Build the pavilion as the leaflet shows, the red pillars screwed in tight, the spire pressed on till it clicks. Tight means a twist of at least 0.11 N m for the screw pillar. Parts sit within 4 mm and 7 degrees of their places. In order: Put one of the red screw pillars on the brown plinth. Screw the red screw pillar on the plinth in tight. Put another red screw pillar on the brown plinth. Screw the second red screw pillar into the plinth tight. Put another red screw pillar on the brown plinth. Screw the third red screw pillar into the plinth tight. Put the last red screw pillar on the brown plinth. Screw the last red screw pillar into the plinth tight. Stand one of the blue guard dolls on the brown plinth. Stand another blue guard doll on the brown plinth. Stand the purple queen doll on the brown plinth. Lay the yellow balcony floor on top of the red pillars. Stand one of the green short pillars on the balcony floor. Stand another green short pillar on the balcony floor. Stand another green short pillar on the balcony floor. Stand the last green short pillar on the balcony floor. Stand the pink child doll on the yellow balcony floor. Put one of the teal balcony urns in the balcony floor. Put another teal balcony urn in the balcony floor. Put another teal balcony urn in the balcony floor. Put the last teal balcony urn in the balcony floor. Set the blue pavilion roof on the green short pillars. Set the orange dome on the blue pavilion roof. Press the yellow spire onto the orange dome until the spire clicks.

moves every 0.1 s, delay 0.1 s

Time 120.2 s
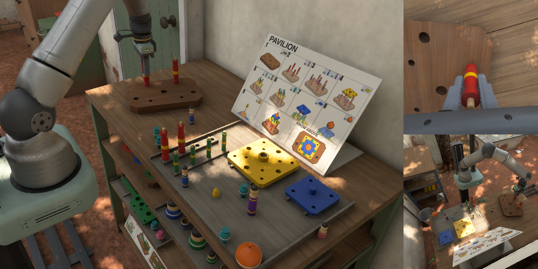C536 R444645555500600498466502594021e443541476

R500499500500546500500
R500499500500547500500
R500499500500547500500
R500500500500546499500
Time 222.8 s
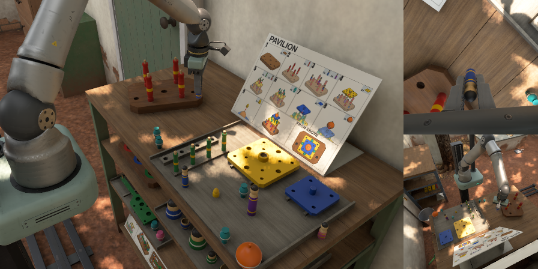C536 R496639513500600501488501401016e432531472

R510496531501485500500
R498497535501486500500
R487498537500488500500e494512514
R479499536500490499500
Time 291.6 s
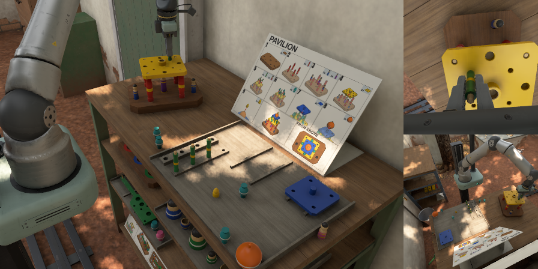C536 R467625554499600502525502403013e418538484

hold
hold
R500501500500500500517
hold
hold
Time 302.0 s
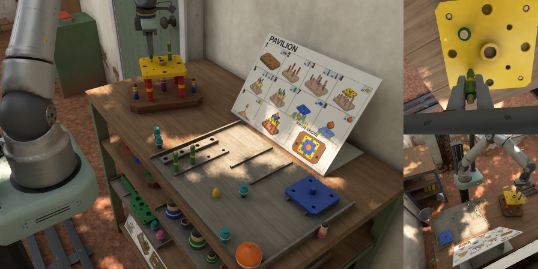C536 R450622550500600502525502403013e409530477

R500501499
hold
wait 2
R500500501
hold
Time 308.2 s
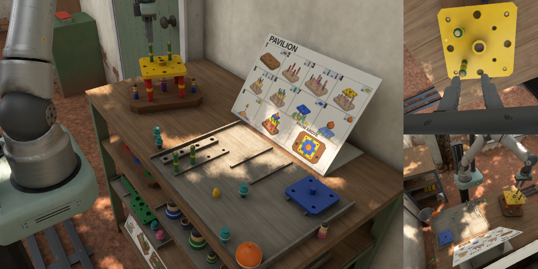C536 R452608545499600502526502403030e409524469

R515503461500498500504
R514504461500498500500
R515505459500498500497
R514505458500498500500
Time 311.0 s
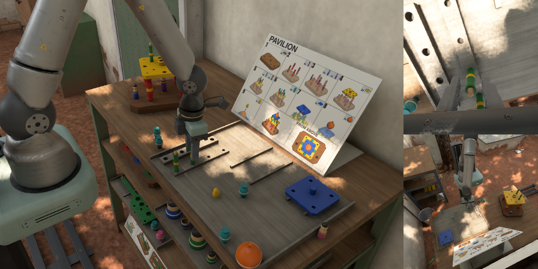C536 R492654444499600502540502408031e443519445

hold
R500500500
hold
R500500500500500500495
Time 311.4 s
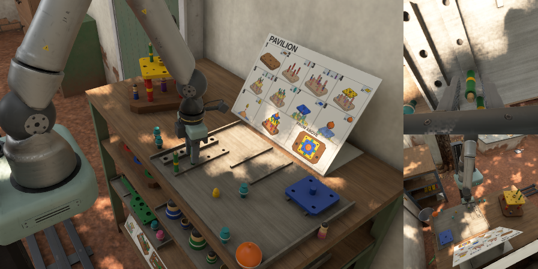C536 R492656444499600502540502408031e445520445

R500500500
R500500500500500500495
hold
R500500500500500500495
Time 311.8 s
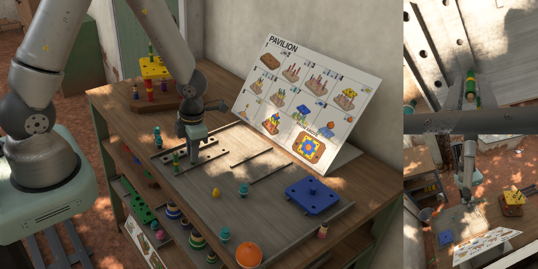C536 R492656444499600502540502408021e445520445

hold
R500500500500500500495
hold
R500500500500500500496
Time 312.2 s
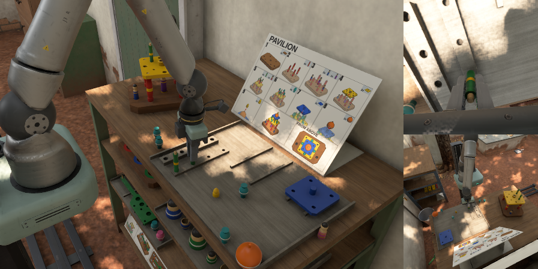C536 R492656444499600502540502408013e445520445

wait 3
R501494501
R501487501
R501480501
R501474500
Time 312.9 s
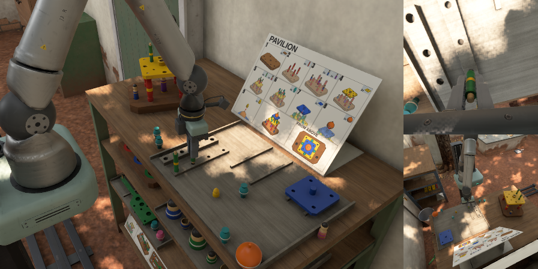C536 R492652444499600502540502408013e442519444

R501466500
R501460502
R499460509499501500500e471487489
R497464517499502500500
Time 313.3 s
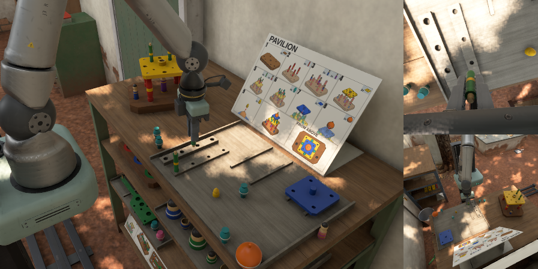C536 R493636445500600502539502408013e432513439

R493473527500503500500
R491480534500503500500
R489484538500503500500
R489485539500504500500
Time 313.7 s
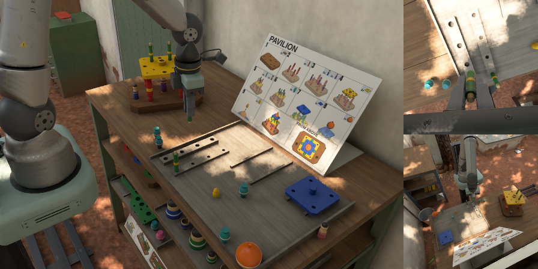C536 R489625457500600501535501407013e423510436

R489485538500504501500
R490484539501503501500
R491484539501503500500
R492484539500504500500
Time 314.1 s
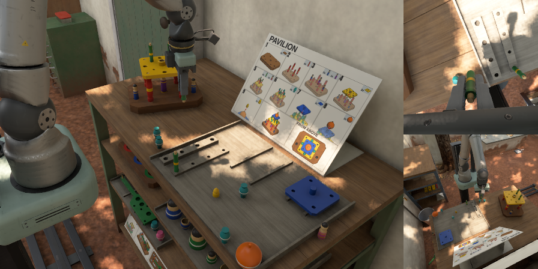C536 R484618474499600502530502405013e419509437

R493485540500504500500
R493487541500503500500
R492490541
R491494541e497507522
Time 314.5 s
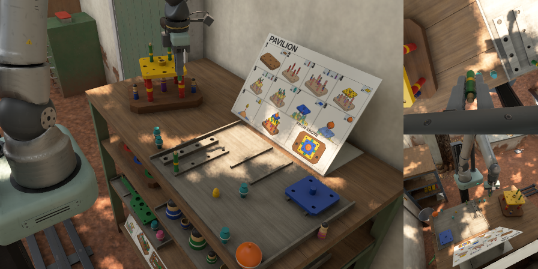C536 R480611492500600501525501403013e417510443

R492498541
R492500542
R492501542501501500500
R492501543
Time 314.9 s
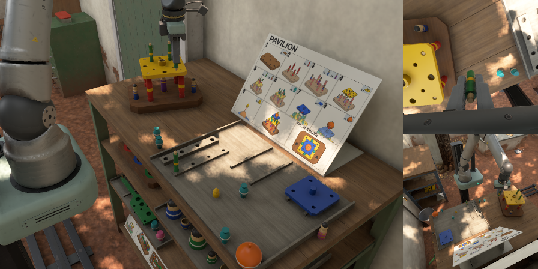C536 R476610510500600501525501403013e416514453

R493500542
R494499541
R492502539
R491507537
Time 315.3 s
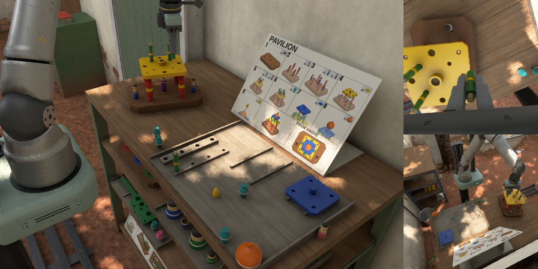C536 R473610528500600502524502403013e417520463

R494516525
R497523510
R500521502e499508509
R500515501
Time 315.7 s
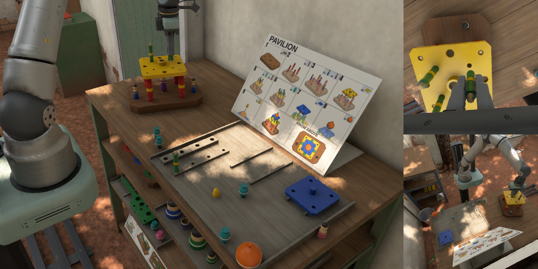C536 R470618537500600502524502403013e417526471

R500508501
hold
R500500499
hold
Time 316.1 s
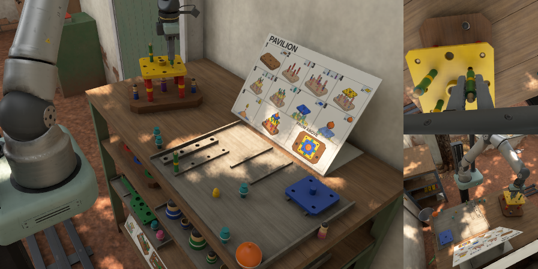C536 R470621538500600502524502403013e417528473

R500500500
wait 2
R501501501
R501502501
R501502501
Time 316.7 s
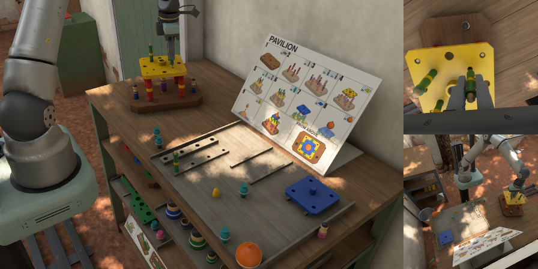C536 R470621538500600502524502403013e417528473

hold
R501501500
hold
R500501500
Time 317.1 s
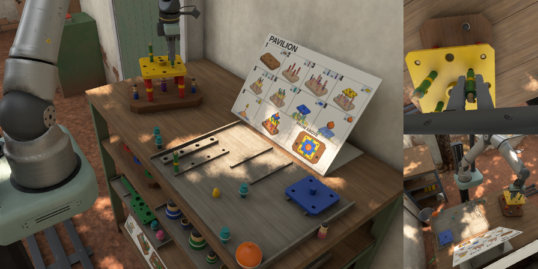C536 R471622538500600502525502403013e417528474

hold
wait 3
R501500501
R501501501
hold
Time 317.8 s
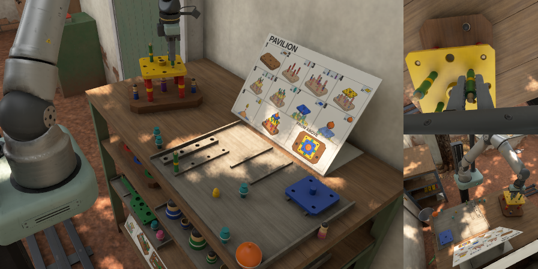C536 R471622538500600502524502403013e417529474

R500502500
hold
hold
R500501500
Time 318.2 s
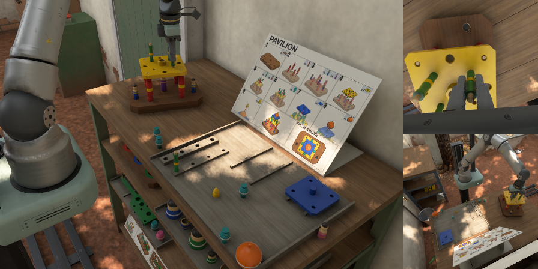C536 R471623538500600502524502403013e417529474

hold
hold
hold
R499501500
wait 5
R499501500
R499502500
